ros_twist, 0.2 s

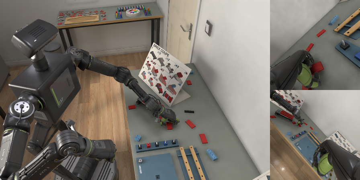R 444 -267 322, 0 0 -100, 77 64 0, 0, tips 17 41 106, 20 50 107, 6 44 64, -10 43 57, -22 42 52. L 631 193 12, 3 1 -100, -94 -34 -3, 23, tips 16 -20 107, 17 -73 107, 6 -44 74, -10 -40 66, -21 -39 60. Base. Camera 707 -621 1061, -25 69 -68, 96 29 -5

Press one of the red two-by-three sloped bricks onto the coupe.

right_twist: {linear: {x: 0.000, y: 0.000, z: 0.000}, angular: {x: 0.00, y: 0.00, z: 0.00}}
right_gripper: {position: 0.000}
right_thumb: {thumb_x: 0.000, thumb_y: 0.000, thumb_z: 0.000}
right_index: {index_x: 0.000, index_y: 0.000, index_z: 0.000}
right_middle: {middle_x: 0.000, middle_y: 0.000, middle_z: 0.000}
right_ring: {ring_x: 0.000, ring_y: 0.000, ring_z: 0.000}
right_little: {little_x: 0.000, little_y: 0.000, little_z: 0.000}
left_twist: {linear: {x: 0.001, y: -0.001, z: -0.025}, angular: {x: 0.00, y: 0.00, z: 0.00}}
left_gripper: {position: 0.023}
left_thumb: {thumb_x: 0.000, thumb_y: 0.000, thumb_z: 0.000}
left_index: {index_x: 0.000, index_y: 0.000, index_z: 0.000}
left_middle: {middle_x: 0.000, middle_y: 0.000, middle_z: 0.000}
left_ring: {ring_x: 0.000, ring_y: 0.000, ring_z: 0.000}
left_little: {little_x: 0.000, little_y: 0.000, little_z: 0.000}
cmd_vel: {linear: {x: 0.000, y: 0.000}, angular: {z: 0.00}}
